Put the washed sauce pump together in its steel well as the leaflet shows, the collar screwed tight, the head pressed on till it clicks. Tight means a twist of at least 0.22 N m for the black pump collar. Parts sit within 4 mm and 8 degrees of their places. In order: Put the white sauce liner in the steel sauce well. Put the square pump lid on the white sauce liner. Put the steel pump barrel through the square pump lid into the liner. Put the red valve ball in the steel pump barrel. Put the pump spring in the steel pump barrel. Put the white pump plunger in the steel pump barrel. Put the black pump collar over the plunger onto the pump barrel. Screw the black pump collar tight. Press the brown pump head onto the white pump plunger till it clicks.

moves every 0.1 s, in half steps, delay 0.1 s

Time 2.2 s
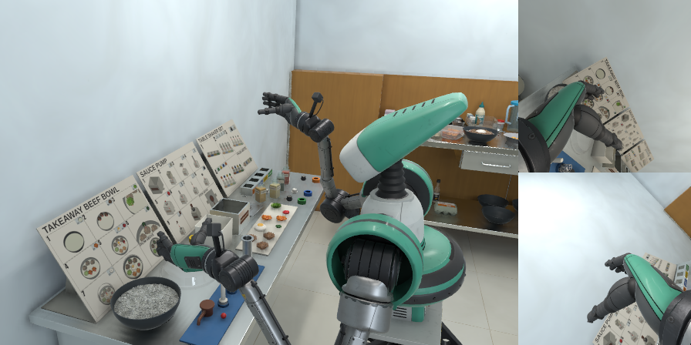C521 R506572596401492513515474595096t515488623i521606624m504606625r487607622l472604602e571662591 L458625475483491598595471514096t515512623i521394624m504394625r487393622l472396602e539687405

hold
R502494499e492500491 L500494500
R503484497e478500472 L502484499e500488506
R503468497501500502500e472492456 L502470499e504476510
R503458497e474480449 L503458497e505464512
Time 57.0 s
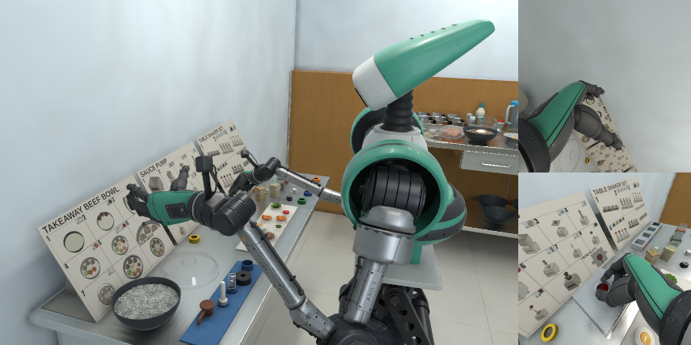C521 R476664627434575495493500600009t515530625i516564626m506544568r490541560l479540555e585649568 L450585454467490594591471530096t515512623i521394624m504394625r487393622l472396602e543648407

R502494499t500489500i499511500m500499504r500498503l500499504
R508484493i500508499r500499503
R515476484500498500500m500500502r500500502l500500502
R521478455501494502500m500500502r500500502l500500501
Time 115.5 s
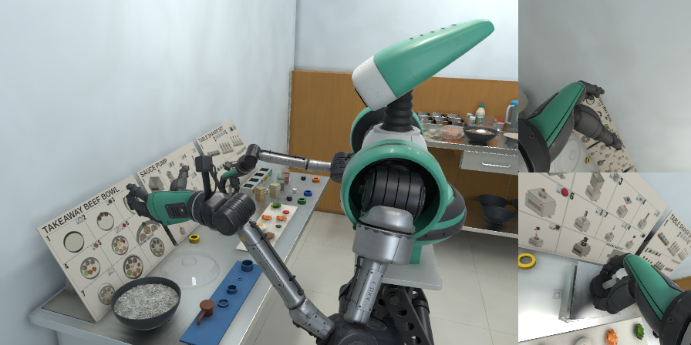C521 R474670626498600499429500570046t515515624i524575625m506577625r491541557l479541552e576628595 L450585454467491594591471530096t515512623i521394624m504394625r487393622l472396602e543648407

R503498500500534500500
R503498500500538500500t500518497i499490498m500487497r500502499
R503498500500534500500
R503498500500532500500
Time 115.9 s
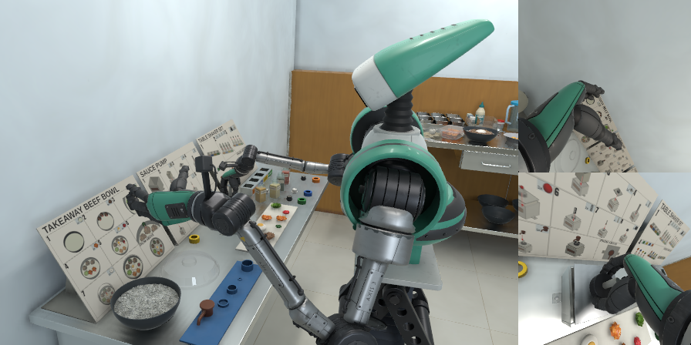C521 R474670627498600499445500584046t516515624i525575625m506577626r490542556l478542551e572630592 L449585454467491594591471530096t515512623i521394624m504394625r487393622l472396602e543648407

R502498499500530500500
R503498497500530500500
R503498497500530500500
R503498500500530500500
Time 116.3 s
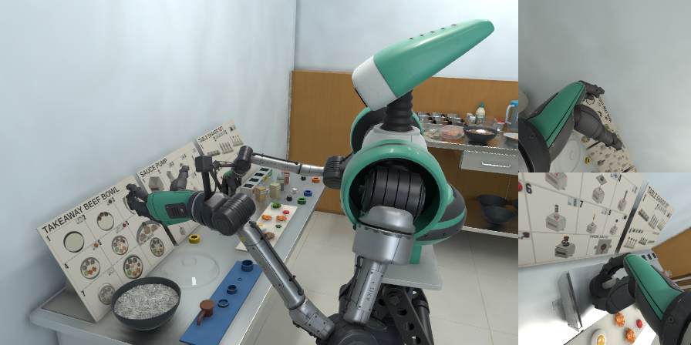C521 R474670627498600499465500594046t516515624i525575625m507577626r490543556l478542551e568631589 L450585454467491594591471530096t515512623i521394624m504394625r487393622l472396602e543648407

R503498500502530499500
R503498500502530499500
R502498499500530500500
R502498499500530500500
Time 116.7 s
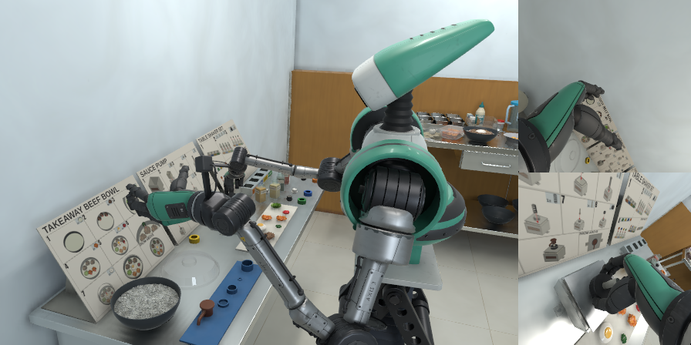C521 R474670627498600500486500599046t516514624i525575625m507576626r490543556l478542551e562631586 L450585454467491594591471530096t515512623i521394624m504394625r487393622l472396602e543648407

R502498499500530500500
R502498499500528500500
R503498497500528500500
R503498497500530500500
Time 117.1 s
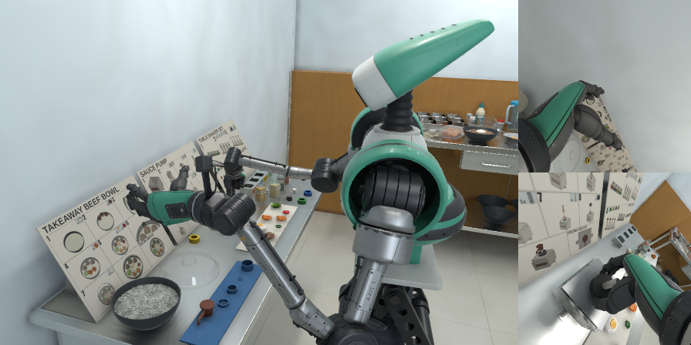C521 R474670627498600500507500600046t515514624i525575625m507577626r490543556l478542551e557630583 L450585454467491594591471530096t515512623i521394624m504394625r487393622l472396602e543648407

R503498497500530500500
R503498497500524500500
R504498499502516499500
R504498499500512500500
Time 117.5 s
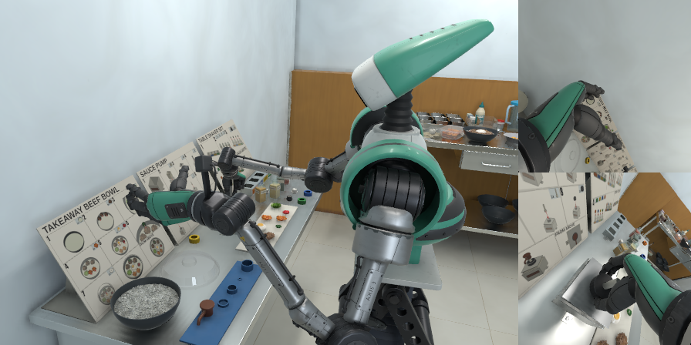C521 R474670627497600501525500597046t512515624i525575625m507577626r490543556l478542551e552629580 L449585454467491594591471530096t515512623i521394624m504394625r487393622l472396602e543648407

R506498498499512498500t506519497i497492499
R506498498499512498500
R503498497500512500500
R503498497500512500500
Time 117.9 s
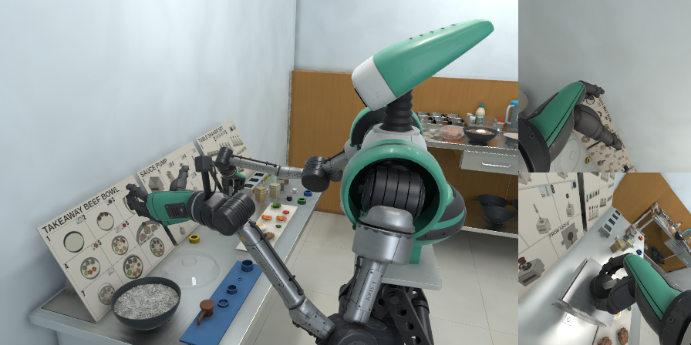C521 R474670627498600501531500595046t512515624i525575625m507577626r490543556l478542551e550628580 L449585454467491594591471530096t515512623i521394624m504394625r487393622l472396602e543648407

R502498499500496500500t507519497i498490498
hold
hold
hold
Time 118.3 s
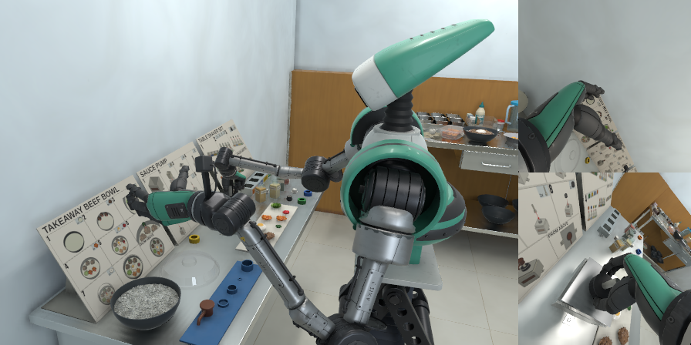C521 R475670627498600501531500595046t514514624i524575625m507576626r490543556l478542551e550628580 L450585454467490594591471529096t515512623i521394624m504394625r487393622l472396602e543648407

hold
Rt503510499i499495499m500494498
Rt501500500i500500501m500499500
Rt500499500i500501500m500501500
Rt500499500i500501500m500502500
Rt500498500i500502500m500502500
Rt500498500i500503500m500502500
Rt501493500i500509500m500509500r500499504l500500502
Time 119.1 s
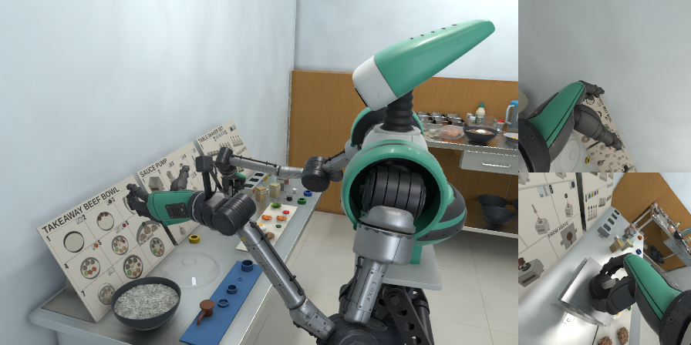C521 R475670627498600501531500595052t514511624i525578626m507579626r490543556l478542551e550628580 L450585454467490594591471530096t515512623i521394624m504394625r487393622l472396602e543648407

Rt501489500i499514500m500514500l500499503
Rt501492500r500498507l501497504
Rl501498505
Rm499501499r500501503l500500503
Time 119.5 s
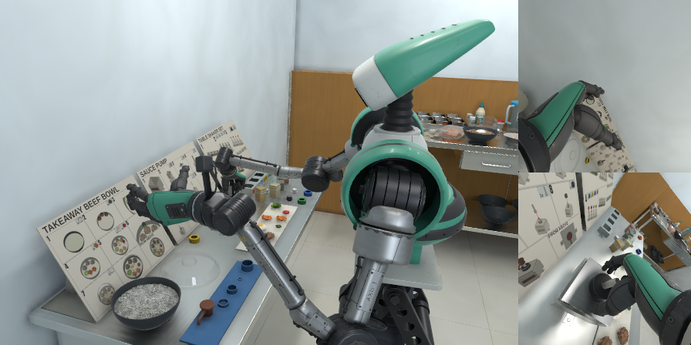C521 R475670627498600501531500595076t515502624i524592626m507592626r490541563l479539556e550628580 L450585454467490594591471530096t515512623i521394624m504394625r487393622l472396602e543648407

Rr500500502l500500503
Rr500500502
hold
Rr500499501l500500501
Rr500499501
hold
R500498500500494500500t500505500i500496500m500495500
